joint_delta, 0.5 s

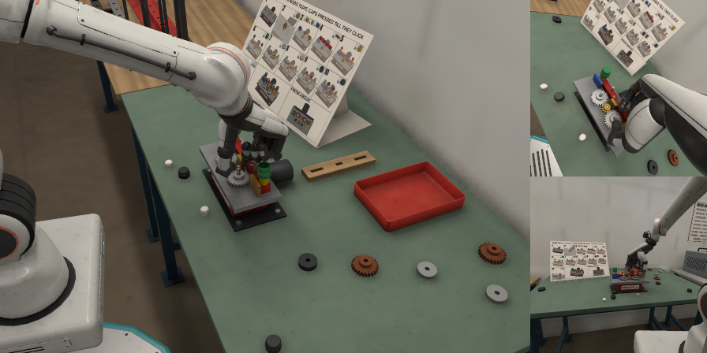R joints -5 -5 123 16 52 -66, 487 132 105, -17 -2 -98, 75 65 -14, 13, tips 25 42 155, 24 91 157, 9 62 105, -14 57 94, -30 55 84. Torso joints 392. Base. Camera 358 -676 755, 17 75 -64, 98 -22 0

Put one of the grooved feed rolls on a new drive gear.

R523469474469541517501t500500500i500500500m500500500r500500499l500500500 B500500500
